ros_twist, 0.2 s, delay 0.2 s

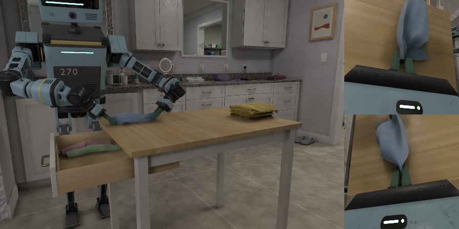R 504 102 779, 0 74 -67, 100 0 0, 5. L 508 311 778, -1 -74 -67, -100 0 2, 11. Base. Camera 1630 -150 1017, -87 45 -18, 46 89 -1

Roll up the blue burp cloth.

right_twist: {linear: {x: 0.006, y: -0.007, z: 0.036}, angular: {x: 0.00, y: 0.00, z: 0.00}}
right_gripper: {position: 0.000}
left_twist: {linear: {x: 0.001, y: -0.004, z: 0.040}, angular: {x: 0.00, y: 0.00, z: 0.00}}
left_gripper: {position: 0.006}
cmd_vel: {linear: {x: 0.000, y: 0.000}, angular: {z: 0.00}}
